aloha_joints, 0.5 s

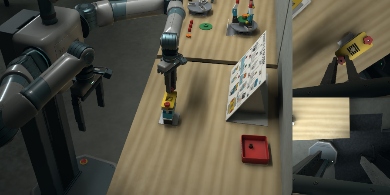R joints 114 63 -82 130 -62 104 -108, 396 -300 363, 0 0 -100, 0 -100 0, 128. L joints 88 44 -91 121 87 -89 60, 505 203 145, 1 1 -100, -30 -95 -1, 25. Torso joints 757. Base. Camera 1057 -1227 1333, -34 70 -63, 92 40 -5
[1.543, 0.770, -1.594, 2.115, 1.527, -1.557, 1.039, 0.20, 1.998, 1.098, -1.437, 2.275, -1.075, 1.818, -1.885, 1.00, 0.757, 0.000, 0.000, 0.000]

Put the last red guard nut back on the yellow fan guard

[1.539, 0.772, -1.614, 2.107, 1.518, -1.532, 0.307, 0.11, 1.992, 1.100, -1.439, 2.279, -1.082, 1.814, -1.886, 1.00, 0.760, 0.000, 0.000, 0.000]
